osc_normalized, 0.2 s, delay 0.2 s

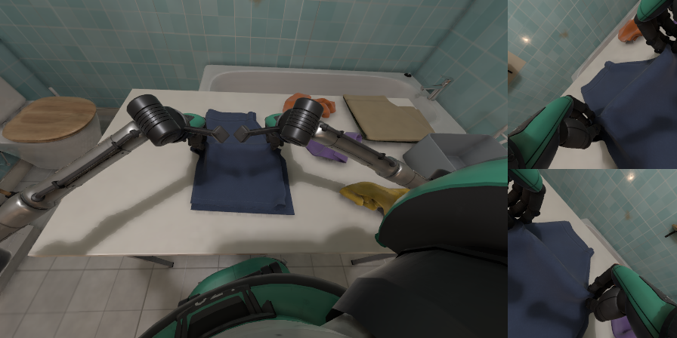R 430 -214 79, 4 -10 -99, 98 -18 6, 0, tips 15 40 123, 22 54 126, 4 52 127, -13 47 122, -27 49 109. L 492 -11 77, 8 6 -100, -89 45 -5, 0, tips 22 -47 121, 22 -64 126, 4 -53 127, -12 -52 121, -28 -53 109. Base. Head -20 49. Camera 132 -27 468, 51 -23 -83, -34 -94 5

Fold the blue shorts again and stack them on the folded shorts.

[0.037, -0.012, 0.069, -0.017, -0.049, 0.000, 1.00, 0.000, 0.000, 0.000, 0.000, 0.000, 0.000, 0.000, 0.000, 0.000, 0.000, 0.000, 0.000, 0.000, 0.000, 0.000, 0.038, -0.017, 0.070, -0.024, -0.046, -0.002, 1.00, 0.000, 0.000, 0.000, -0.001, 0.007, -0.003, 0.000, 0.000, 0.000, 0.000, 0.011, -0.001, 0.000, 0.000, 0.000, 0.000, 0.000, 0.000, 0.000, 0.000]
